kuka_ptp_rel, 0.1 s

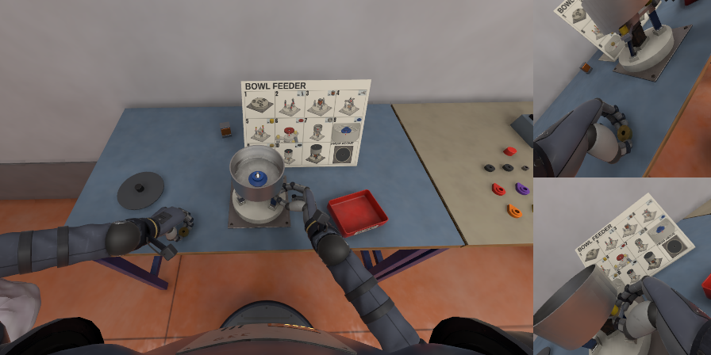R joints -13 16 -26 111 -15 -17 103, 468 -40 106, 46 83 -31, 88 -48 0, 14, tips 15 31 124, 24 60 125, 6 61 125, -10 43 56, -22 42 50. L joints 49 70 -101 119 6 -34 71, 384 256 16, 0 0 -100, -92 40 0, 21, tips 15 -29 124, 24 -66 125, 6 -65 125, -10 -43 56, -22 -41 51. Torso joints 800. Base. Head 0 55. Camera 122 0 680, 57 0 -82, 0 -100 0

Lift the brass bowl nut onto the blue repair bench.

R: PTP_REL {A1 0.27, A2 0.68, A3 -0.26, A4 0.02, A5 0.49, A6 0.22, A7 0.11}
R: GRIP(0.0)
R: SET_thumb({thumb_x 0.0, thumb_y -5.0, thumb_z 1.0})
R: SET_index({index_x 1.0, index_y 2.0, index_z 0.0})
R: SET_middle({middle_x 0.0, middle_y 4.0, middle_z 1.0})
L: GRIP(6.7)
L: SET_thumb({thumb_x -1.0, thumb_y 8.0, thumb_z 2.0})
L: SET_index({index_x 1.0, index_y -5.0, index_z 1.0})
L: SET_middle({middle_x 0.0, middle_y -2.0, middle_z 0.0})
